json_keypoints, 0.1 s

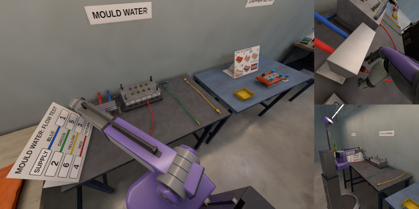R 691 141 74, 10 12 -99, -27 -95 -14, 57, tips 15 12 122, 24 85 123, 6 83 123, -9 32 78, -19 32 71. Base. Camera 20 125 808, 53 -40 -75, -60 -80 0
{"arm": {"points": [678.4, 126.8, 192.1, 701.0, 177.7, 79.0, 680.0, 104.1, 68.1], "thumb": [15.3, 11.8, 122.0], "index": [23.6, 85.4, 123.1], "middle": [5.9, 82.9, 123.2], "ring": [-8.9, 31.5, 77.8], "little": [-18.9, 32.3, 70.8]}, "base": [0.0, 0.0, 0.000]}

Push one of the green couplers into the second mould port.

{"arm": {"points": [663.7, 130.8, 218.1, 684.7, 175.6, 104.1, 667.1, 114.1, 95.0], "thumb": [15.3, 16.8, 122.0], "index": [23.6, 74.4, 123.1], "middle": [5.9, 75.3, 123.1], "ring": [-9.0, 31.5, 77.7], "little": [-17.7, 32.7, 70.6]}, "base": [0.1, 0.0, 0.000]}
